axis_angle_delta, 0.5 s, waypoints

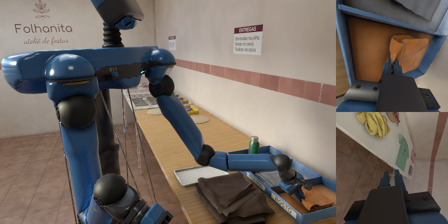R 491 -280 277, 84 12 -53, 53 8 85, 18. L 644 453 39, 34 40 -85, 55 65 52, 8. Base. Camera 702 -623 720, -55 79 -28, 82 57 -4

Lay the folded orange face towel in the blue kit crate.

right position: 0.0 0.0 0.0
left position: -0.4 -0.4 0.0; rotation: -0.58 0.82 -0.01 1.1; gripper: 0.5
